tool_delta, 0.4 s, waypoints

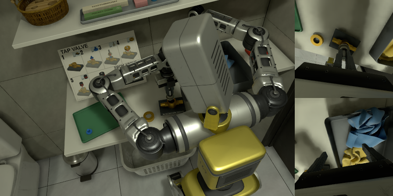R 152 771 970, 0 100 0, 95 0 31, 110. L -3 808 713, 0 100 0, 95 0 31, 11. Base. Camera 931, -10 76 64, 99 14 0

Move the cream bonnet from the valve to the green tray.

R488486501500500500453 L533428485500500500489 B500500500
